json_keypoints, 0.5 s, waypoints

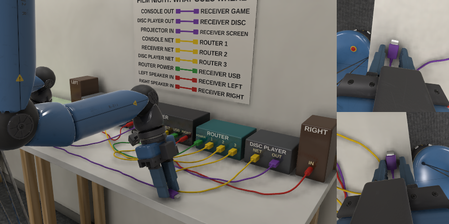R 347 -300 16, 0 -34 -94, -100 1 -1, 28. L 355 277 16, 0 34 -94, 100 1 0, 32. Base. Camera -218 -733 426, 76 58 -29, 61 -79 0
{"right": {"points": [346.4, -259.3, 129.0, 370.5, -300.4, 16.3, 322.7, -299.7, 16.0]}, "left": {"points": [355.1, 236.1, 129.0, 380.9, 277.0, 16.1, 329.0, 276.5, 16.0]}, "base": [0.0, 0.0, 0.000]}

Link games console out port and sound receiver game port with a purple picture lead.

{"right": {"points": [346.3, -259.3, 129.0, 356.6, -300.3, 16.3, 336.6, -300.0, 16.1]}, "left": {"points": [355.2, 235.5, 128.8, 364.8, 276.7, 16.0, 344.8, 276.6, 16.1]}, "base": [0.1, 0.0, 0.000]}
